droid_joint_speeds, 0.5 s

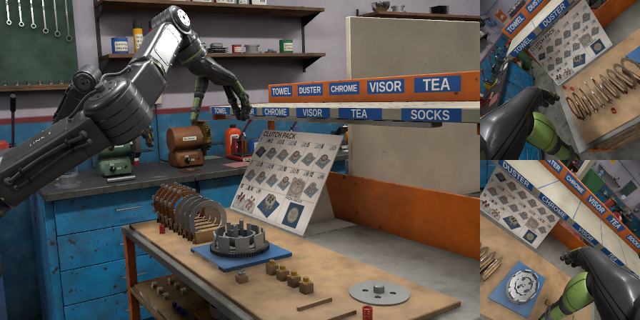R joints 120 28 -78 69 -99 96 -140, 566 -165 346, 0 0 -100, 100 0 0, 96, tips 15 -12 123, 21 106 124, 4 106 125, -13 107 122, -28 104 102. L joints 90 44 -42 103 67 -113 43, 487 246 261, 0 0 -100, -100 0 0, 96, tips 15 12 123, 21 -106 124, 4 -106 125, -13 -107 122, -28 -104 102. Torso joints 330. Base. Camera 62 -1161 398, 48 87 -14, 87 -49 -5

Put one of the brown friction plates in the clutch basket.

[-0.01, 0.03, 0.01, 0.01, 0.00, 0.00, -0.01, 0.00, 0.000, 0.000, 0.000, 0.000, 0.000, 0.000, 0.000, 0.000, 0.000, 0.000, 0.000, 0.000, 0.000, 0.000, 0.000, 0.02, -0.03, -0.01, 0.00, -0.01, -0.02, 0.02, 0.00, 0.000, 0.000, 0.000, 0.000, 0.000, 0.000, 0.000, 0.000, 0.000, 0.000, 0.000, 0.000, 0.000, 0.000, 0.000, 0.000, -0.003, -0.055, -0.003]
